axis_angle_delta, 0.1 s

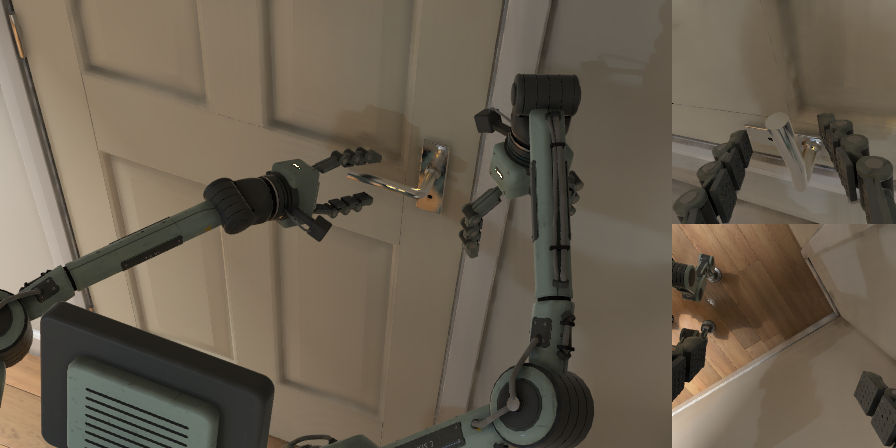R 229 -567 1148, 0 0 -100, 0 -100 0, 116. L 501 -483 1018, 20 -92 -35, 29 -29 91, 58. Camera -481 -2 2200, 59 -26 -76, -39 -92 1

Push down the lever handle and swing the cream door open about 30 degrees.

right position: 0.0 0.0 0.0; rotation: 0.96 -0.28 -0.09 0.1
left position: 0.2 -0.9 -0.3; rotation: -0.51 -0.50 0.70 0.7; gripper: 1.8
